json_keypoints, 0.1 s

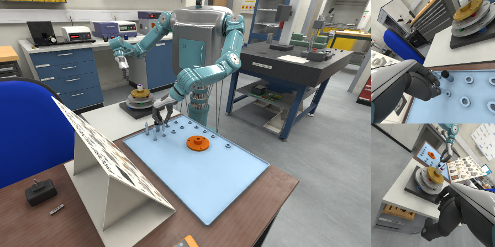R 461 -260 114, 0 1 -100, 53 85 0, 30, tips 16 16 107, 16 78 108, 6 44 74. L 654 208 83, 0 0 -100, -54 84 0, 3, tips 16 -37 124, 24 -55 125, 6 -55 126. Base. Camera 1172 682 514, -70 -48 -53, -58 81 3
{"right": {"points": [461.6, -261.0, 234.2, 448.4, -281.4, 114.1, 474.4, -239.3, 114.3], "thumb": [15.8, 16.2, 106.9], "index": [16.1, 77.9, 107.6], "middle": [6.1, 43.7, 74.3]}, "left": {"points": [653.7, 207.4, 203.5, 647.3, 217.5, 83.5, 659.7, 198.3, 83.5], "thumb": [15.7, -37.0, 124.3], "index": [23.9, -54.6, 125.0], "middle": [6.1, -55.1, 125.9]}, "base": [0.0, 0.0, 0.000]}

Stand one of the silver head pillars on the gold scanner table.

{"right": {"points": [461.5, -260.9, 234.2, 448.2, -281.4, 114.1, 474.5, -239.1, 114.3], "thumb": [15.7, 16.2, 106.9], "index": [16.1, 77.8, 107.7], "middle": [6.2, 43.7, 74.4]}, "left": {"points": [652.8, 206.1, 223.2, 647.0, 215.1, 103.2, 658.1, 197.9, 103.1], "thumb": [16.0, -47.1, 121.1], "index": [22.9, -50.9, 123.5], "middle": [5.8, -48.6, 123.0]}}
